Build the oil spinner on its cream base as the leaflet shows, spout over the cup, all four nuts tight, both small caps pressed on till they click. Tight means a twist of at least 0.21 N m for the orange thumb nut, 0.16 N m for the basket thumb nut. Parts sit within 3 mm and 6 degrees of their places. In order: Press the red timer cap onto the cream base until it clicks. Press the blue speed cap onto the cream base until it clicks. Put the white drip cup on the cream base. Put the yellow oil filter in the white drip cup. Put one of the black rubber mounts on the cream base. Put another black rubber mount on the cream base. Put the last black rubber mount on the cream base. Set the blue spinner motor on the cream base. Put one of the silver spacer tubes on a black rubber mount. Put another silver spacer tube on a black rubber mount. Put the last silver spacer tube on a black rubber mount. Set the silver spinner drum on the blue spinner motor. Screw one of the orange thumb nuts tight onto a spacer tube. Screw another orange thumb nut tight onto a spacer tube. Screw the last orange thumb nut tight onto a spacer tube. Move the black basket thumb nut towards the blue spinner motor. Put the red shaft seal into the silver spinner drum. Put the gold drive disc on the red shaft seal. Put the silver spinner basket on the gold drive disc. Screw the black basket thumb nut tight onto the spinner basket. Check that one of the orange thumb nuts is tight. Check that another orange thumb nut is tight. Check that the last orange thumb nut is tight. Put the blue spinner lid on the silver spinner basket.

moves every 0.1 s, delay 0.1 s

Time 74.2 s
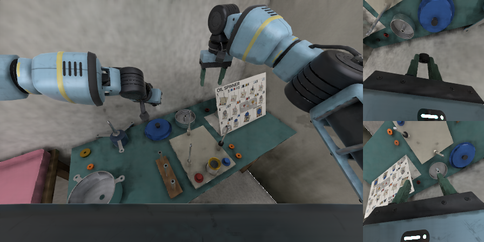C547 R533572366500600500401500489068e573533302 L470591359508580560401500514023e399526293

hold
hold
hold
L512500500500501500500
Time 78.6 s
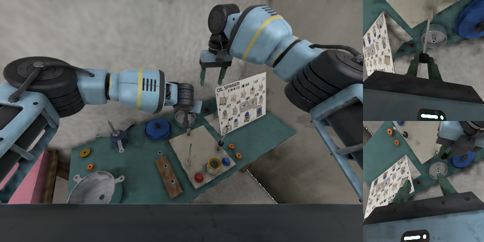C547 R533572366500600500401500489068e572533301 L512605360518580557405499531023e433537304

L500530500e506514501
L500532500e506518501
L500534499e505521501
L500533499500500500500
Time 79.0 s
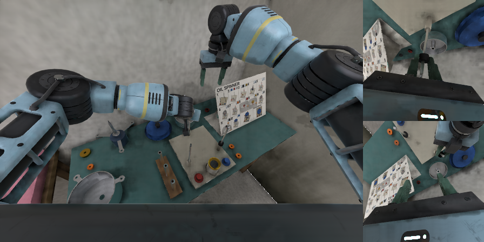C547 R533572366500600500401500489068e572533301 L512618359518580557405499531023e435544304

L500534499
L500531499
L500527499
L499520500e505511498
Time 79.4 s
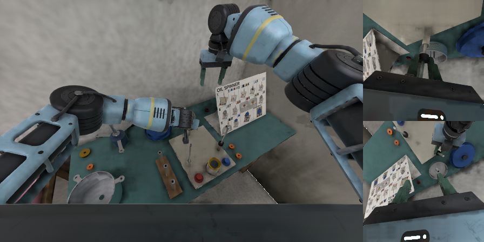C547 R533572366500600500401500489068e572533301 L512632359518580557405499531023e437554304

L499514500
L500507499
L500504499500500500515
L500501499499500500514
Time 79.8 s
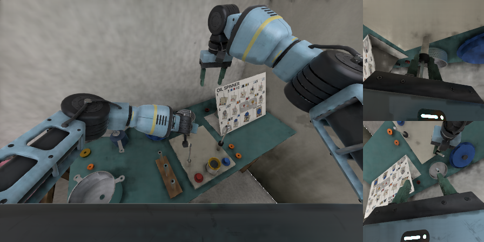C547 R533572366500600500401500489068e572533301 L512639360518580557405500531023e439558304

hold
hold
hold
hold
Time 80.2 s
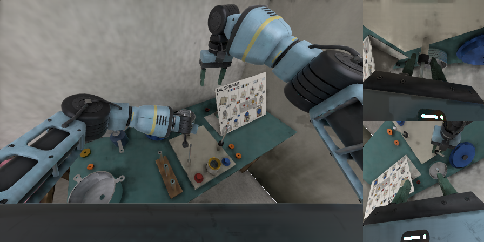C547 R533572366500600500401500489068e572533301 L512639359518580557405500531037e439558304

L498488497498501501500
L495476492495503502500
L486472479490505504500
L477475465486507505506e472467500
